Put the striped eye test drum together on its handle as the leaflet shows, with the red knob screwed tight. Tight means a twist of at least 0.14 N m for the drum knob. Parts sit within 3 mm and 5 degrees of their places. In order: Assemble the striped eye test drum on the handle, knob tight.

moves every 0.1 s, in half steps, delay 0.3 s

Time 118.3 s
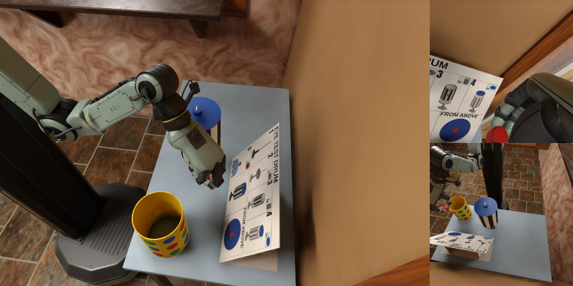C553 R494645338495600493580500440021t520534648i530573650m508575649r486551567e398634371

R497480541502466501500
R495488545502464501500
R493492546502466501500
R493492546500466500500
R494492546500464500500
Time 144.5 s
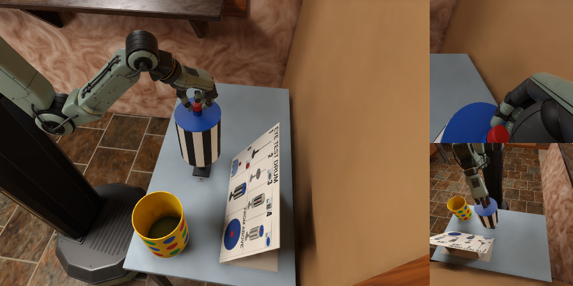C553 R486645397499600501598501519021t520533648i531572650m508574650r486551568e388638380

R497500496500574500500
R496500498497576501500
R496500498497570501500
R496498498499562502500
R496498498499550502500
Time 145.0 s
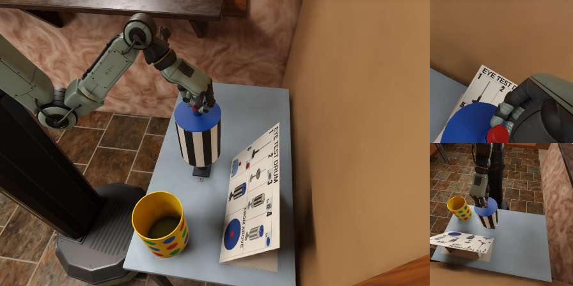C553 R487645396500600501589500455021t520533648i531573650m508574650r486551568e389637386

R496498498499536502500
R496498498499520502500
Rt498512497i498492498
hold
hold
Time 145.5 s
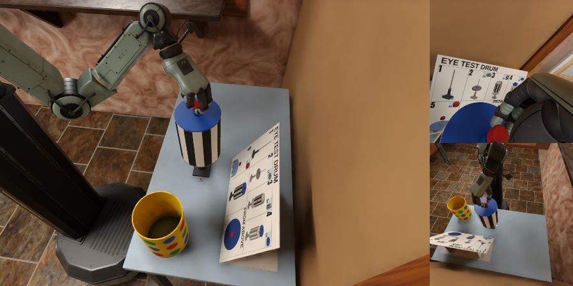C553 R487644396501600501563500423021t520533649i531573650m508573650r486551568e395634391

Rt499507498i499495498m500495498
Rt500501500i500499500m500499500
Rt501500500i500501500m500501500
Rt500499500i500501500
Ri500501500m500501500
Rt499499500m500501500
Rt500496500i500503500m500504500
Rt500493500i500511499m500509499r500498505
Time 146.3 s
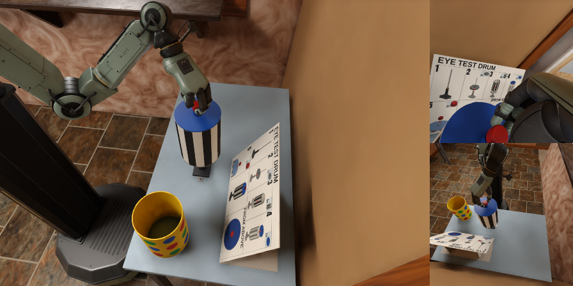C553 R486644396500600500563500422024t521531649i531575650m508575650r486551568e396634391

Rt499494500i499512499m500509500r500499506
Rt499498500i499507500m500506500r500499506
Rt500501500i500501500r500499506
Rt500502500r500499506
R500500500500496500500i500499500r500499504
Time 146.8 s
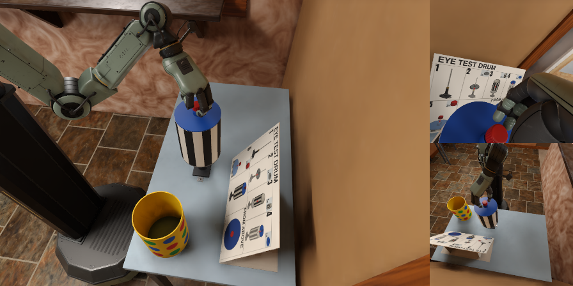C553 R486644396500600500563500423042t520525649i531587650m508585650r487550574e396634391

R500500500500484500500
R500500500500464500500
R500500500500442500500
R500500500501426498500
R500500500503420499500
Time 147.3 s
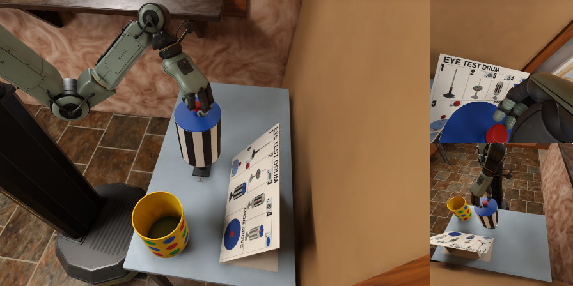C553 R486644396500600500574500433040t520527649i531586650m508586650r487548579e393635390

R500500500502420501500
R501500503501420498500
R501500503501418498500
R500500500502418501500
R500498500502420501500
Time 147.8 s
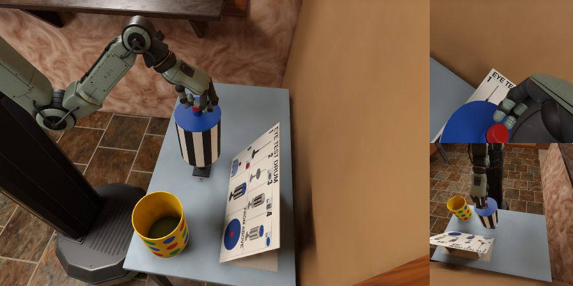C553 R486645397499600500600501500040t520527649i531586650m508586650r487548579e387638382

R500498500503416499500
R500500500502414501500
R500500500502420501500
R502500501502430501500
R500500500502446501500
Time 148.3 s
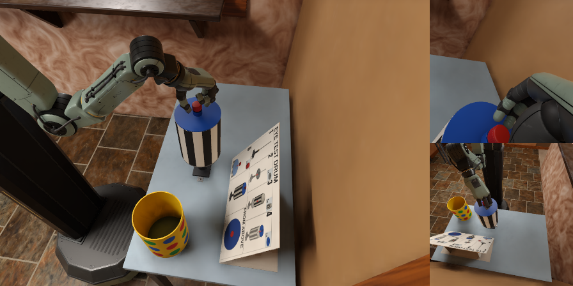C553 R485645397499600499563501577040t520527649i531586650m508586650r487548579e396635376

R499498502502464501500
R497498501499480502500
hold
hold
Rt500501500i500499500m500499500
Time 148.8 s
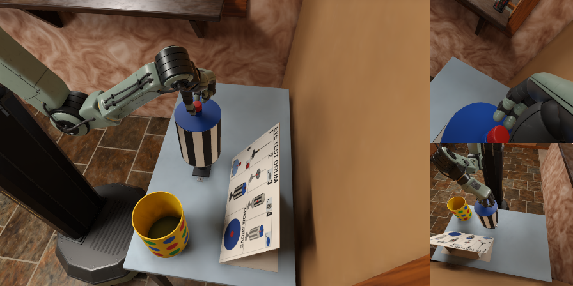C553 R485645397500600499531501595040t520527649i531586650m508586650r487548579e406631373

Rt500504500i500496500m500495500
Rt500505500i500495500m500494500
Rt500505500i500495500m500494500
Rt500504500i500495500m500494500
Rt500499500i500495500m500494500
Ri500495500m500494500
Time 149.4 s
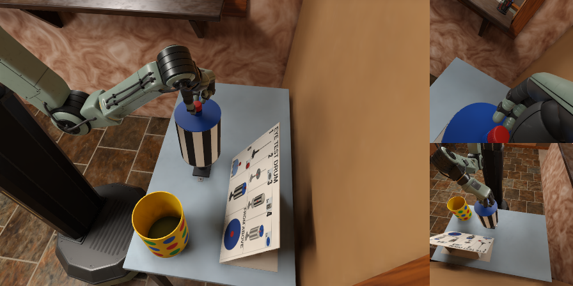C553 R485644397499600499530501595031t520531649i531581650m508581650r487548579e406631373

Ri500495500m500499499
Ri500495500
R501500498i500495500
Rt500502500i500499500
Rt500506499i499498499m500497499
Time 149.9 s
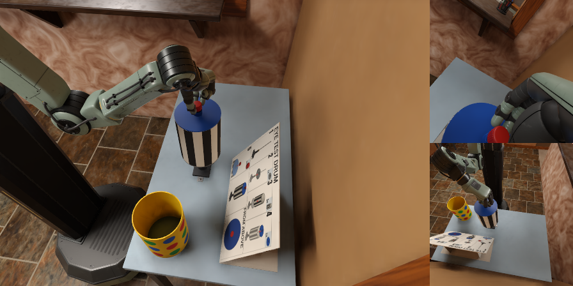C553 R485644398499600499531501595025t520530649i531573650m508575650r487548579e406631374

Rt500510498i499496498m500495499r500500497
Rt500511497i499494498m500495498r500500496
Rt500509498i499495498
Rr500500497
Rr500500497
Rr500500497
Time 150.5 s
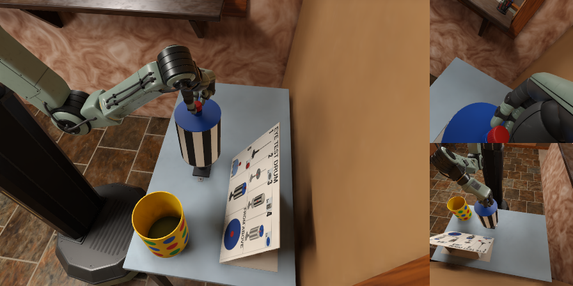C553 R485645397499600499531501595021t520533648i531572650m508574649r487548576e406631373

Rr500501497
hold
R500498500500508500500r500501497
R500498500500522500500
R500500500500538500500m500496499r500501498
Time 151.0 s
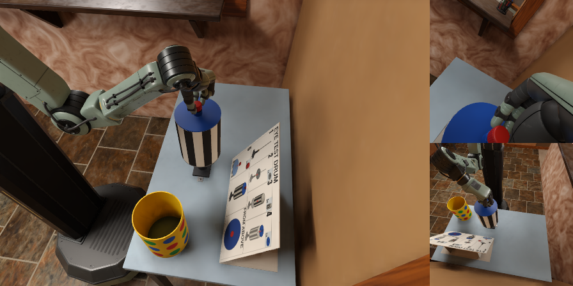C553 R485645397499600499531501595021t520533648i531572650m508574649r487549571e406631373

R501500498501552498500
R501498498501564498500t501509498r500502499
R501500498500570500500t502510498i499494499m500495498
R501500498500574500500t502512497i499494498m499494497r500501499
R499500497498574499500i499493498
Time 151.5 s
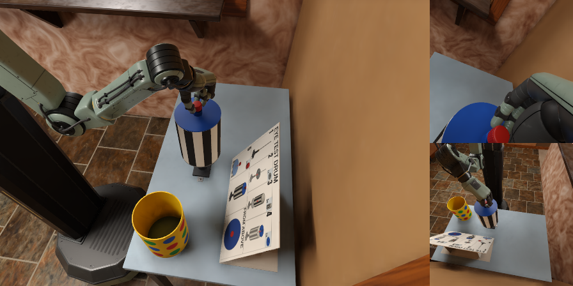C553 R486644398499600500566501575022t519533648i531572650m508575650r487551568e397635375

R499500497498574499500
R499500497498574499500m500494498
R499500497498574499500
R497500496500574500500
R497500496500574500500
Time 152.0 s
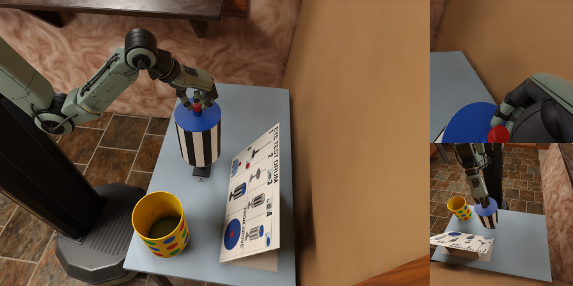C553 R486645397499600501598501520021t520534648i531573650m507575649r487552567e387638381

R497500496497574501500
R496500498497570501500
R496498498499564502500
R496498498499552502500
R496498498499538502500
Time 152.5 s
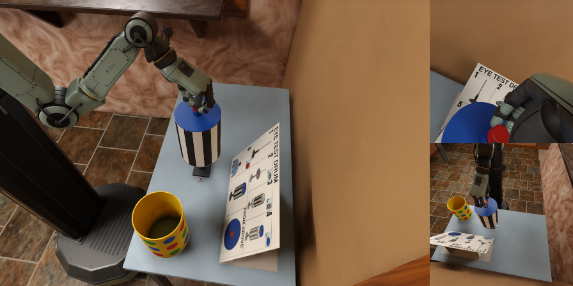C553 R487645396501600501584500446021t520534648i531573650m508575649r487552567e390637387

R496498498499522502500
Rt500510498
hold
hold
Rt500507498i499495498m500496498
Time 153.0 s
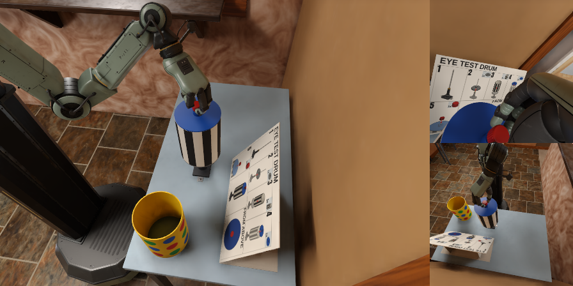C553 R487645396501600500563500422021t520534648i531573650m508575649r487552567e395634391

Rt500502500i500499500m500499500
Rt500499500i500501500m500501500
hold
R496500498t500499500i500501500m500501500
Rt500499500m500501500
Rt500496500i499503500m500504500
Rt499493500i499510499m500508500r500498504
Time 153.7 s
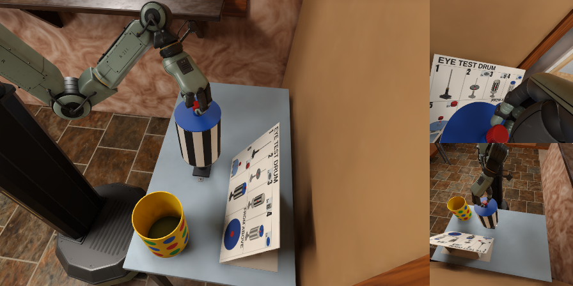C553 R486644396501600500563500423025t521532649i532575651m508576650r487552567e395634391

Ri499512499m500508500r500499506
Rt499498500i500507500r500499506
Rt500501500i500501500r500499507
Rt500501500
R500500500500496500500r500499504
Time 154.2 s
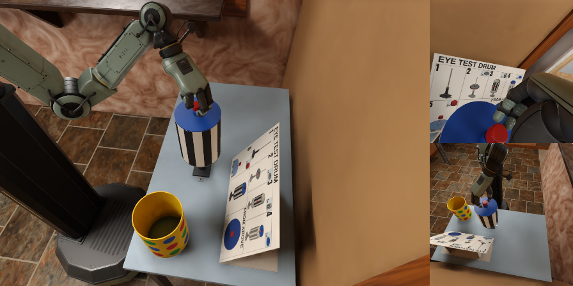C553 R486644396500600500563500423041t520526649i531587650m508585650r487550573e395634391

R500500500500484500500r500499502
R500500500500468500500
R500498500500444500500r500500501
R500500500502428501500
R500500500503422499500
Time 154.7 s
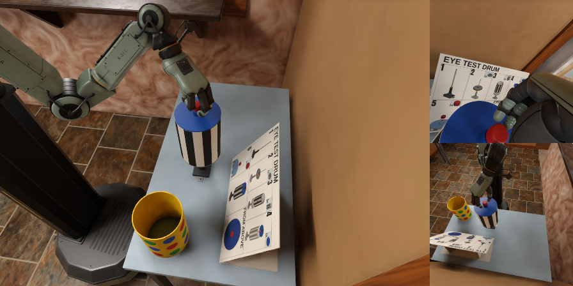C553 R486645396500600500573500432040t520526649i531586650m508586650r487548579e393635390

R500500500501420498500
R502500501501418498500
R502500501503418499500
R500498500502420501500
R500498500502420501500
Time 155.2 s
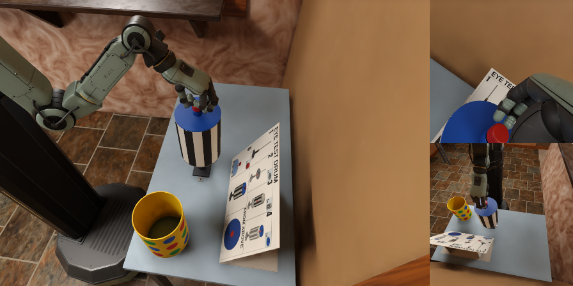C553 R486645397499600500600501507040t520526649i531586650m508586650r487549580e387638382

R502500501503418499500
R500500500502416501500
R500500500502422501500
R500500500502430501500
R499500502502444501500
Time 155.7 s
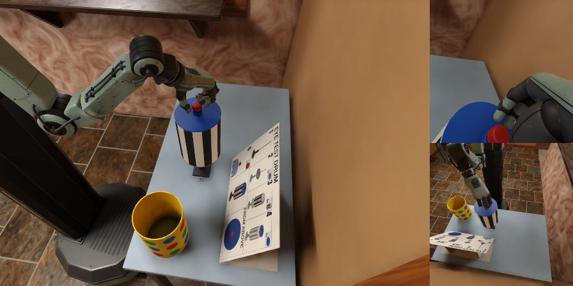C553 R486645397499600499571501571040t520526649i531586650m508586650r487549580e396635376

R499498502502460501500
R500498500499476502500
hold
hold
hold
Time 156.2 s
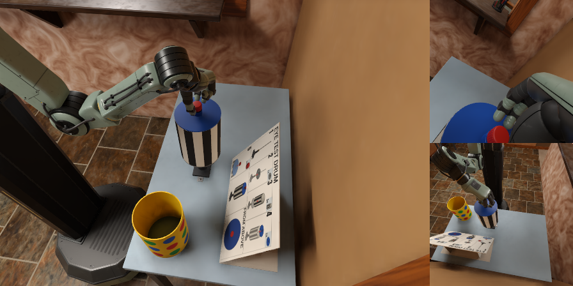C553 R485644397499600499530501595040t520526649i531586650m508586650r487549580e406631373

Rt500503500i500497500m500497500
Rt500505500i500495500m500495500
Rm500495500
Rt500504500i500495500m500495500
Rt500504500i500495500m500495500
Rt500499500i500495500m500495500
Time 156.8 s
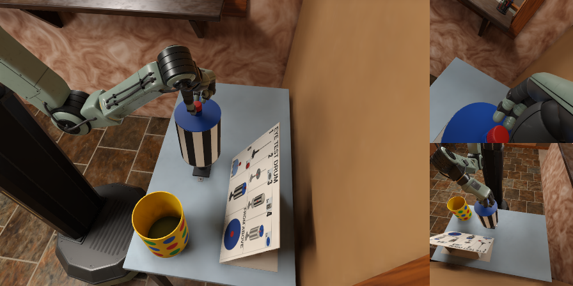C553 R485644397499600499531501595031t520531649i531581650m508581650r487549580e407631373

Ri500495500m500495500
Ri500495500m500495500
Ri500495500m500500499
Ri500495500
Rt500505499i500499499m500497499
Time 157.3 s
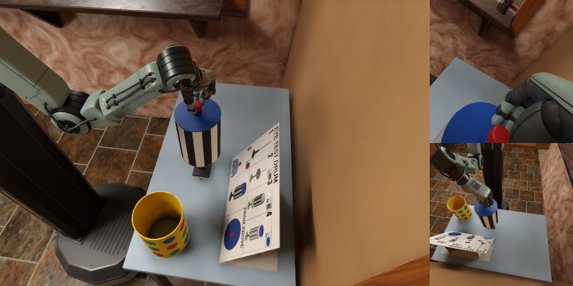C553 R485644398499600499531501595025t520530649i531574650m508574650r487549580e407631373

Rt500509498i499497498m500495499r500500497
Rt500511498i499496498m500493499r500500496
Rt500509499m500495499
Rr500500497
Rt500508498m500495498r500500497
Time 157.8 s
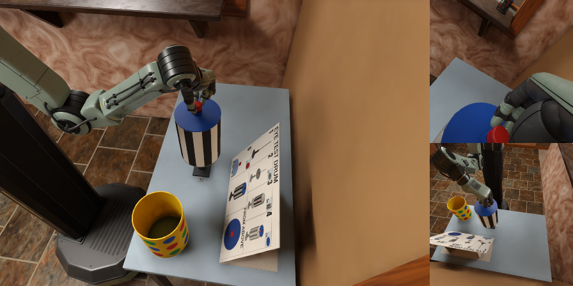C553 R485645398499600499531501595022t520532648i531572650m508574650r487549577e406631373

Rr500500497
Rr500501497
Rr500501497
R498500499500506500500
R498500499500518500500r500501497
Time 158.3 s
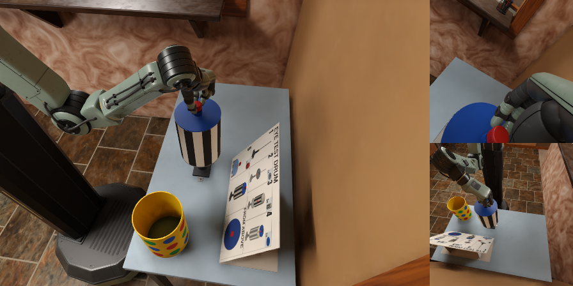C553 R485645398499600499531501595022t520532648i531572650m508573650r487549572e406631373

R500500500500534500500
R501500498500550500500t502509498m499493497r500501498
R499500497500562500500t502511498i499495499r500501499
R499500497500570500500t502512498m499492497
R499500497500574500500i499494498
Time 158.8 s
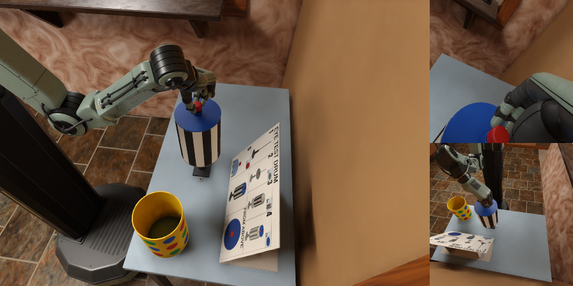C553 R486645398499600500553501585021t519532648i531572650m508574650r487551568e401633375

R499500497499574497500
R499500497498574499500
R498500499498576499500
R498500499498576499500
R499500497498574499500
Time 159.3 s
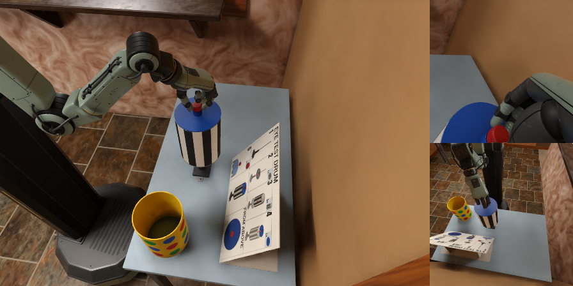C553 R486645397499600501597501524021t520533649i531573650m508574650r487551568e389638379

R497500496498574499500
R496500498500576500500
R496500498499572502500t499510497
R496500498499564502500
R496500498497554501500
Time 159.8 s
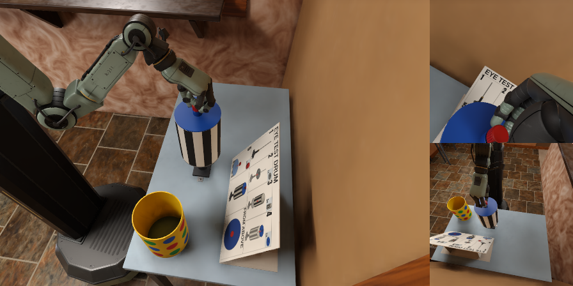C553 R487645396500600502591500459021t521534649i531573650m508573650r487551568e388637385

R496498498497542501500
R496498500499526502500
hold
hold
Rt499508498i499495498m500494497
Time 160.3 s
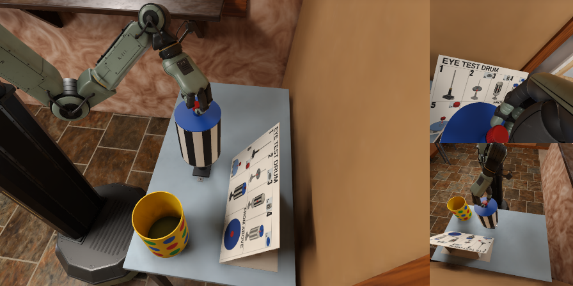C553 R487645396501600500563500422021t520533648i531573650m508573650r487551568e395635391

Rt500503499i500498499m500498499
Rt500499500i500501500m500501500
hold
Rt500499500
R498500499t500499500i499500500m500501500
Rt500497500i500502500m500503500
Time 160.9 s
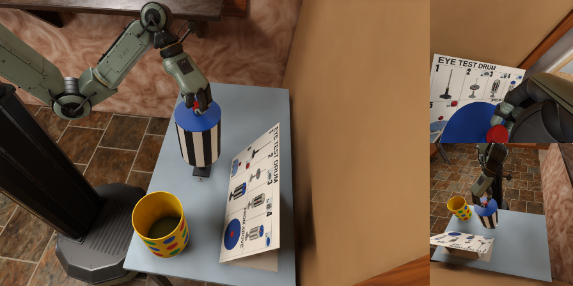C553 R486644396501600500563500422024t521532648i532575650m508575650r487551568e395634391

R500500500t499494500i499509500m500509500r500499503
Rt499494500i499512499m500509500r500498507
Ri499508500r500497508
Rt499500500i500502500r500499506
Rt500501500r500499505
R500500500500498500500r500500503
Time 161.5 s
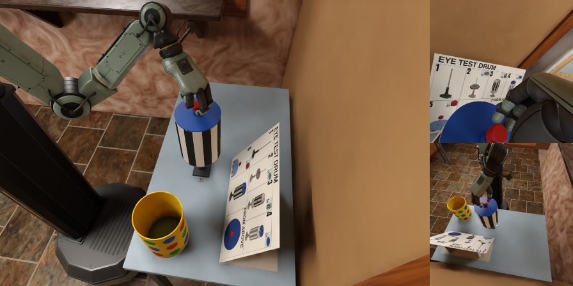C553 R486644396500600500563500423040t520526648i530586650m508584650r487550573e395634391

R500500500500488500500r500500502
R500500500500472500500
R500500500500448500500
R500500500502428501500
R500498500503422499500
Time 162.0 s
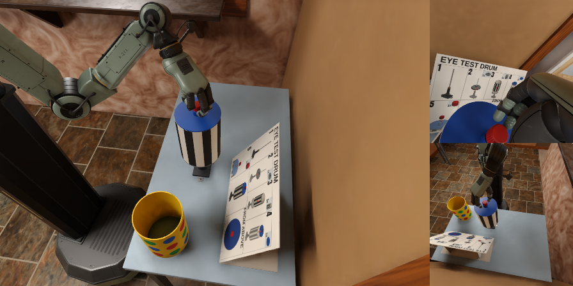C553 R486645396500600500569500427040t520526648i531586650m508585650r487548579e394635390

R500500500501420498500
R500500500501420498500
R499500502503420499500
R499500502502418501500
R502500501500418500500
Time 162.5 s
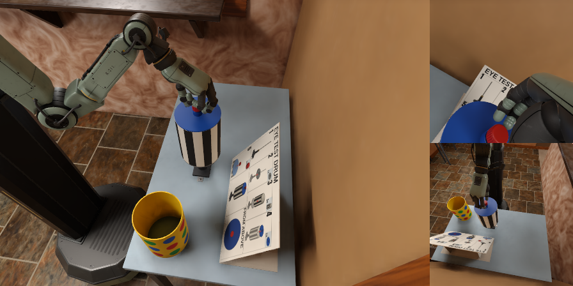C553 R486645397499600500599501488040t520526648i531586650m508585650r487548579e387638382

R503500499503420499500
R500500500502418501500
R500498500502418501500
R500498500502426501500
R500500500502440501500
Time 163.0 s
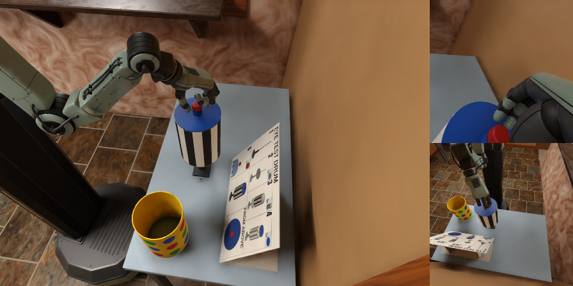C553 R486645397499600499573501568040t520526648i531586650m508585650r487548579e395636376

R500500500501458503500
R499498502501474503500
R497498501500488500500
hold
hold
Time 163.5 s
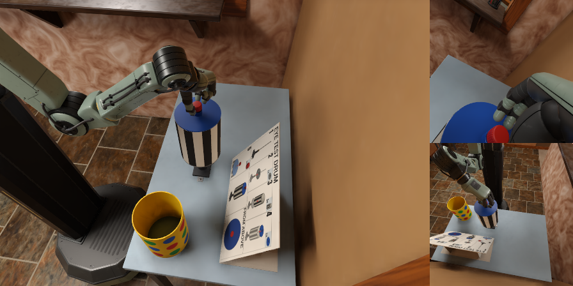C553 R485645398499600500531501595040t520526648i531586650m508585650r487548579e406631373

Rt500502500i500497500m500497500
Rt500504500i500495500m500494500
Ri500495500
Rt500503500i500495500m500494499
R500500500t500503500i500495500m500494500
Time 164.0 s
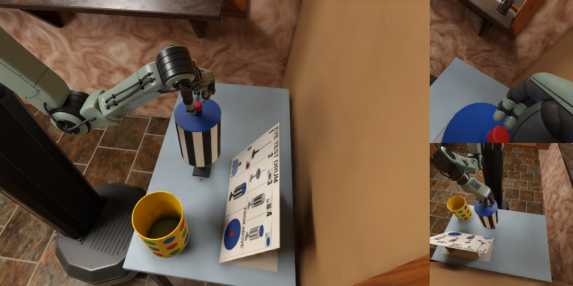C553 R485644397500600500530501595037t520528648i531584650m508583650r487548579e406631373

Rt500503500i500495500
Rt500504500i500495500m500495500
Rt500499500i500495500m500500499
Ri500495500
Rt500502500i500499500m500498500
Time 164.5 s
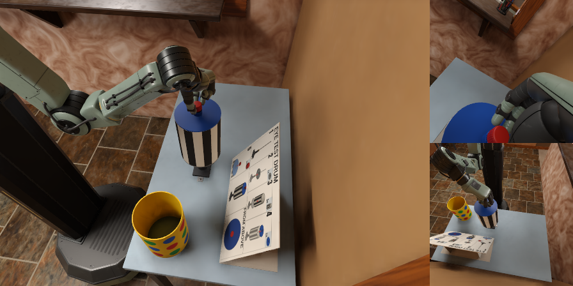C553 R485644397499600500530501595025t520532649i531576650m508575650r487548579e406631373

Rt500507499i499498499m500495499r500500499
Rt500509499i499497499r500500496
Rt500509498i499496498m500495498
Rt500509498r500500496
Rr500500497
Rr500500497
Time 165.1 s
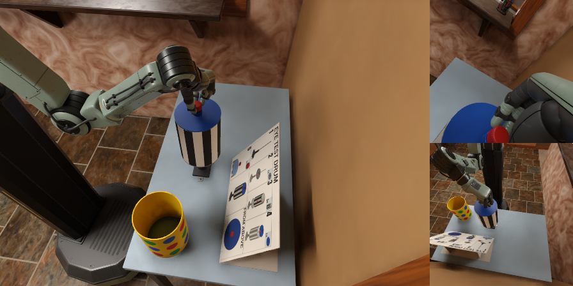C553 R485644397499600500530501595022t520532649i530573650m508574650r487549577e406631373

Rr500501497
R500500500500504500500
R500500500500516500500r500501497
R501500498500532500500
R501500498500548500500r500501497
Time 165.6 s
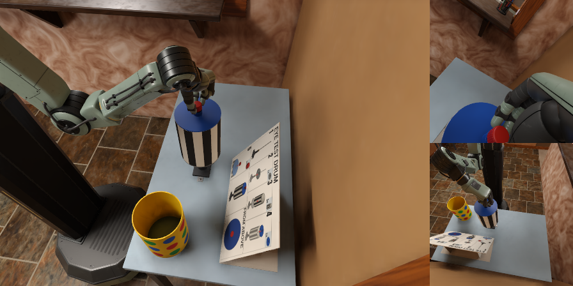C553 R485645397499600500531501595022t520533649i530573649m508574650r487549572e406631373

R501500498500558500500
R501500498500568500500t501510498i500495499m500493497r500502499
R501500498500574500500t501511497i499494499
R501500498498574499500t501512497m500492497
R499500497498574499500
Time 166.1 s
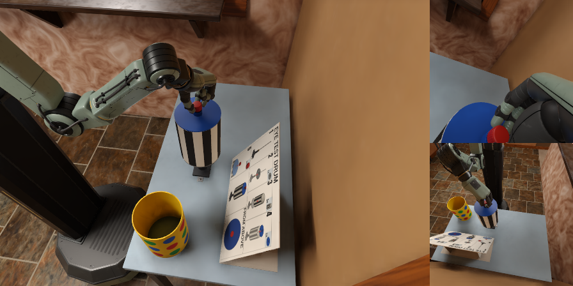C553 R486645397499600500567501575022t519533649i531573650m508575650r487551568e396635376

R499500497498574499500i499494498
R499500497498574499500m499492497
R499500497498574499500
R497498496498574499500
R497498496500574500500
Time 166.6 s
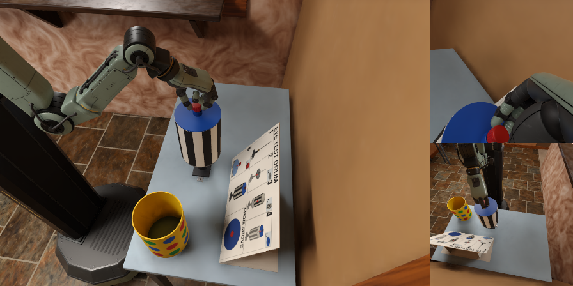C553 R486645397499600501599501512021t520534648i531573650m509575650r487552568e387638381

R497500496500572500500
R496498498499566502500
R496498498499558502500
R496500498499544502500
R496498498499528502500
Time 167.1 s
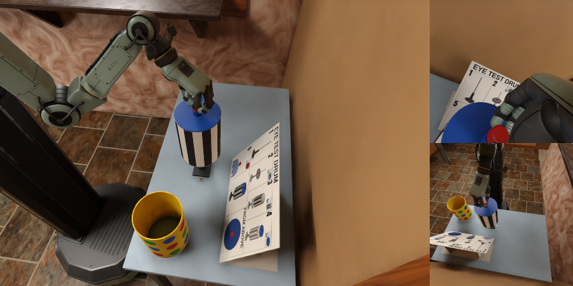C553 R487645396501600501583500444021t520534648i531573650m508574650r487552568e391636388

R496498498499512502500
hold
hold
Rt500507499i499496499m500495498
Rt500501500i500499500m500499500
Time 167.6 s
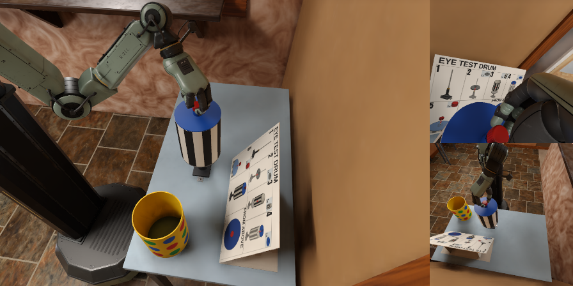C553 R487645396501600501563500422021t520534648i531573650m508574650r487552568e395634391

Rt500499500i500501500m500501500
hold
Rt500499500i500501500m500501500
Rm500501500
Rt500496500i500504500m500504500
Rt499493500i500511499m500509500r500498505
Ri499511499r500497508
Rt499498500i499506500r500497508
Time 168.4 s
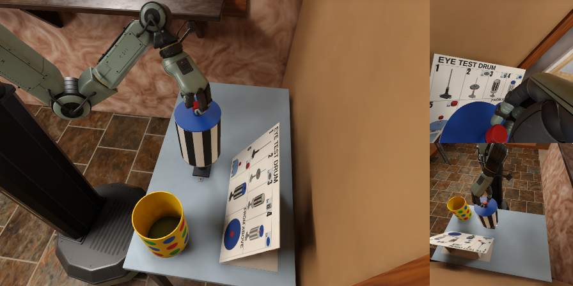C553 R486644396500600501563500423026t521531649i531576651m508576650r487552568e395634391

Ri500500501r500499506
Rt500501500i500499500
R500500500500496500500t500501500r500500502
R500500500500484500500
R500502500500464500500r500500501
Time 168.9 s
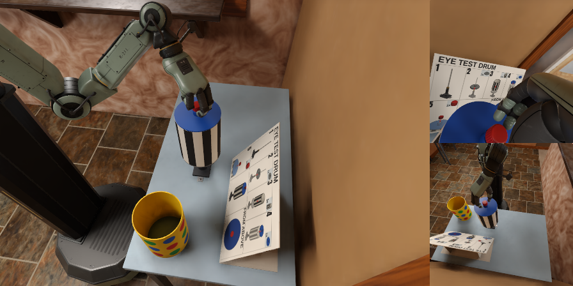C553 R486644396500600501563500423041t520526649i531586650m508585650r487549578e395634391

R500500500500442500500
R500500500500426500500
R500498500501420498500
R500500500503420499500
R500500500503420499500
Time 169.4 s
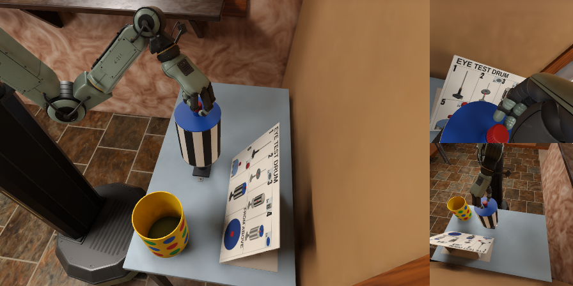C553 R486645396499600500586501449040t520526649i531586650m508585650r487549579e389637386

R502500501501422498500
R502500501501422498500
R499500502502420501500
R499500502502418501500
R500500500502416501500
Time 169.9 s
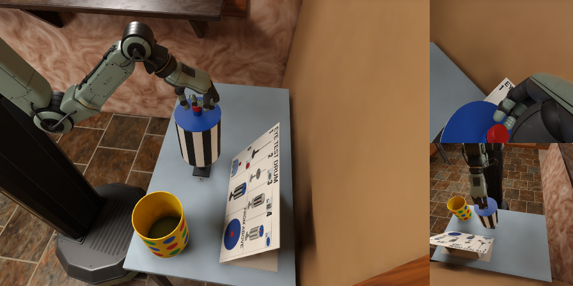C553 R486645397500600500595501530040t520526649i531586650m508585650r487549580e388638379

R501498498502420501500
R500498500502430501500
R500498500502444501500
R500498500502460501500
R499500502499478502500
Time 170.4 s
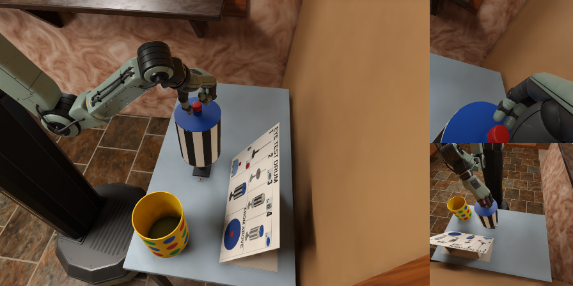C553 R485645397500600499554501584040t520527649i531586650m508585650r487549580e401633374

R499500502499492502500
hold
hold
Rt500504500i500497500m500495499
Rt500505500i500496500m500494499
